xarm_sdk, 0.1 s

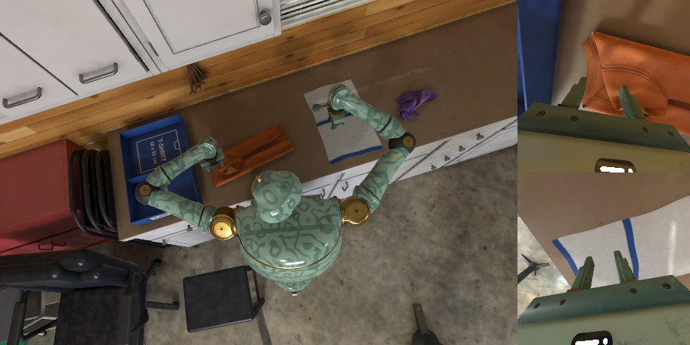R 512 -248 133, 1 0 -100, 99 12 1, 38. L 397 320 45, -4 11 -99, 34 -93 -11, 59. Base. Camera -69 7 1246, 32 8 -94, -7 -99 -11
right.set_servo_cartesian([512.4, -247.6, 133.5, 179.4, 0.1, 97.0])
right.set_gripper_position(290)
left.set_servo_cartesian([396.9, 320.1, 45.0, -173.5, 0.0, 20.1])
left.set_gripper_position(453)
base.move(0.0, 0.0, 0.0)

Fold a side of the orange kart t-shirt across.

right.set_servo_cartesian([512.3, -247.0, 133.2, 179.3, 0.1, 97.1])
left.set_servo_cartesian([396.8, 320.1, 43.2, -174.0, 0.1, 20.0])
